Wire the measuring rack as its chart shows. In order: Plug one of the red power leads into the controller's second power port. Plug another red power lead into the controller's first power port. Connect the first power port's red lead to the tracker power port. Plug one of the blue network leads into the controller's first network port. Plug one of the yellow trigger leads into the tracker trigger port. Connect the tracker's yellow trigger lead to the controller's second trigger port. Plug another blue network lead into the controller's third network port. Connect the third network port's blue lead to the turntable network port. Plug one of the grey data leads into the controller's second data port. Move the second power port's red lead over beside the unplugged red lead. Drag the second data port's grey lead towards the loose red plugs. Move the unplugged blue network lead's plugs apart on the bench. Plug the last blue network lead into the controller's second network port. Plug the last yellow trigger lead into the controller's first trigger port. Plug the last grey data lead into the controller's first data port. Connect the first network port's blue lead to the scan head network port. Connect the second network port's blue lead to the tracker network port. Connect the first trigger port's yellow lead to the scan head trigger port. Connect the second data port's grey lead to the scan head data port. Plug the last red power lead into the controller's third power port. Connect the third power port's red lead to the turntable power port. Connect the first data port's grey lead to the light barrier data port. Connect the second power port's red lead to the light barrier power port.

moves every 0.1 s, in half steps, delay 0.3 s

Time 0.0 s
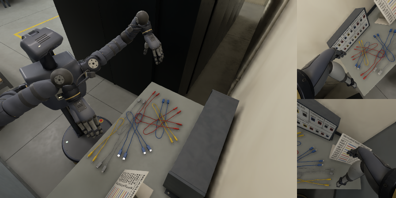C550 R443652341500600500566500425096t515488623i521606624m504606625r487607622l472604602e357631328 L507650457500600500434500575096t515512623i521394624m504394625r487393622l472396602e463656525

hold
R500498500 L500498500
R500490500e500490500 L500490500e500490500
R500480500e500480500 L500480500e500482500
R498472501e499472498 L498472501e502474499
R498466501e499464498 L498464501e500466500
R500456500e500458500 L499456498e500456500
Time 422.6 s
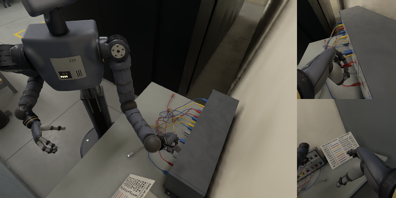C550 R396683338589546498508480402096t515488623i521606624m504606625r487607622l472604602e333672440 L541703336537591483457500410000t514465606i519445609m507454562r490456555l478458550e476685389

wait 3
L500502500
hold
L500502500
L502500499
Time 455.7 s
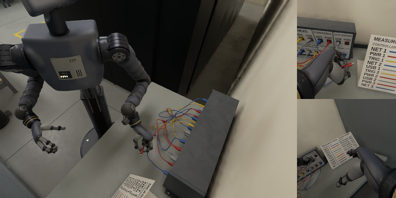C550 R396683338589546498508480402096t515488623i521606624m504606625r487607622l472604602e333672440 L497696326486576436402500521001t517465607i518445609m506454562r490456555l477457551e496682438

L484498479503506500500e500504477
L493500490500504500500
hold
L498500501
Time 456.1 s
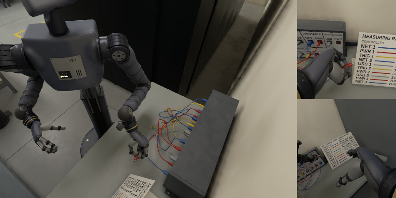C550 R396683338589546498508480402096t515488623i521606624m504606625r487607622l472604602e333671440 L491695319481578440404500530001t517465607i518445609m506454562r490456555l477457551e496684430

hold
hold
hold
hold
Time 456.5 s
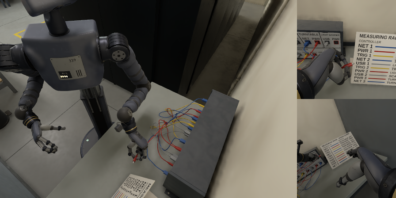C550 R396683338589546498508480402096t515488623i521606624m504606625r487607622l472604602e333671440 L490695318480578440405500531001t517465607i518445609m506454562r490456555l477457551e496684429

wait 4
L508500501503486500500
L518502504504470499500
L525504504506456498500t501487492i503514490m500501501r500500501l501501500
L530508503506448498500t502484491i504516488e445520453
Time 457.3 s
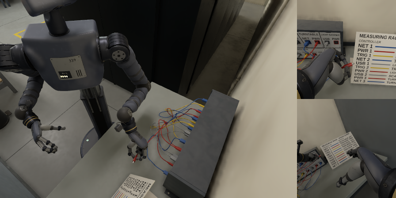C550 R396683338589546498508480402096t515488623i521606624m504606625r487607622l472604602e333671440 L490695318480578440405500531001t517465607i518445609m506454562r490456555l477457551e496684429

L532506503507446500500t502482489i504518486
L535506504507446500500t503479487i505520484
L534508502508444501500t503477485i505522482
L532508499508444501500t504475483i506524480
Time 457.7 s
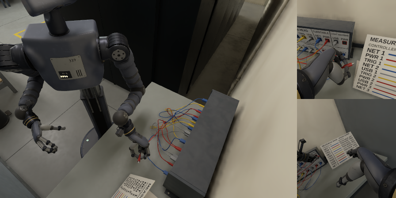C550 R396683338589546498508480402096t515488623i521606624m504606625r487607622l472604602e333671440 L495696319498580440400500502000t517465607i519445609m506455563r490457556l478458551e486688422

L527508492507444502500e465496424
L523510488507446502500
L522510483508446504500
L521510482506446505500t503478485i505522482
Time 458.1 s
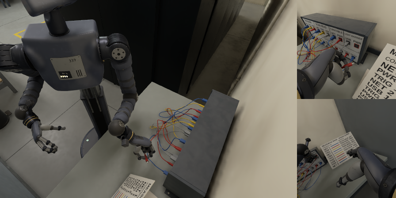C550 R396683338589546498508480402096t515488623i521606624m504606625r487607622l472604602e333671440 L504698320521583448407500463000t517465607i519445609m506455563r490456556l478458551e476690409

L521510482506446505500r500500499e464472412
L522510483506450505500t502482489i504518486m500499499l500499499e457466415
L527508480504464505500t501487493i503514490m500499498
L530508477502480503500t502484491i504516488m500500499
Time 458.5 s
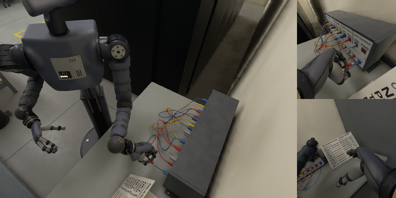C550 R396683338589546498508480402096t515488623i521606624m504606625r487607622l472604602e333671440 L509700317536586464430500429000t517465607i519445609m506455563r490456556l478458551e469687391

L525506484501492502500t502485491i503516488
L514502492500498500500t502488493i503513491l501500501
L504500499
Lm500500501
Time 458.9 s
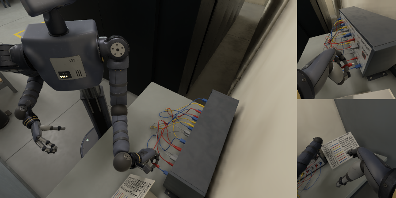C550 R396683338589546498508480402096t515488623i521606624m504606625r487607622l472604602e333671440 L514702314541588477451501413000t516465607i518445609m506454561r490457555l478457550e465680376

Ll500501500
hold
hold
hold
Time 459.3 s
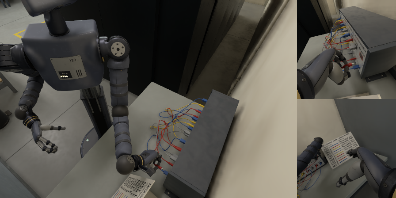C550 R396683338589546498508480402096t515488623i521606624m504606625r487607622l472604602e333671440 L517703312542588479453501412000t517465607i518445609m506455562r490457555l478457550e466680375

hold
L500500500500498500500
hold
L506498501500500500500e512502503
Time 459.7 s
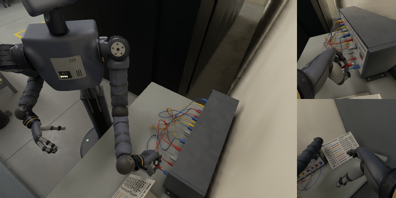C550 R396683338589546498508480402096t515488623i521606624m504606625r487607622l472604602e333671440 L517703312542588478453501412000t516465607i518445609m506455562r490457555l478458550e466680375

L528498507500504500500e534506509
L547498513e541506514
L534498509
L514498502
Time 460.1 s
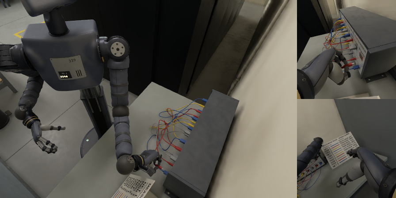C550 R396683338589546498508480402096t515488623i521606624m504606625r487607622l472604602e333672440 L518703312542588479453501412000t517465607i518445609m506455562r490457555l478458550e467680375

L508500494500502500500
L512500489
L513500490
L512500493
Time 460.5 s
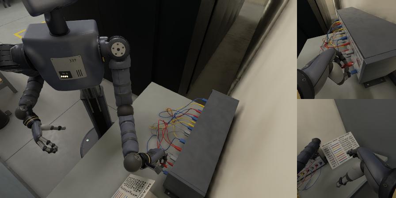C550 R396683338589546498508480402096t515488623i521606624m504606625r487607622l472604602e333672440 L524703314541588478452501412000t517465607i518445609m506455562r490457555l478458550e472680377

L512500493
L511498494e497496490
L509498496t502487493i503514490
Lt503484491i504516488
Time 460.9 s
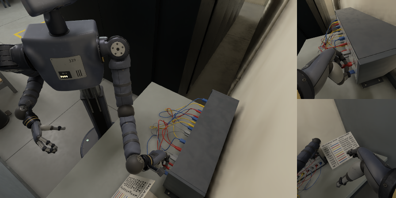C550 R396683338589546498508480402096t515488623i521606624m504606625r487607622l472604602e333672440 L527703312541588478451501413000t516465606i518445609m506455562r490457555l478458550e474679375

Lt503482489i504518486
L505500496t504480488i505520484
L505498496t505477485i506523481
L505496494t505476484i506524480
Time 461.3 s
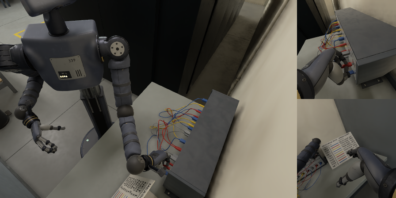C550 R396683338589546498508480402096t515488623i521606624m504606625r487607622l472604602e333672440 L527703312541588478451501413000t515465606i518445609m506455563r490457555l478458550e473679374

L505492494
L508492491
L510494490
L513496488
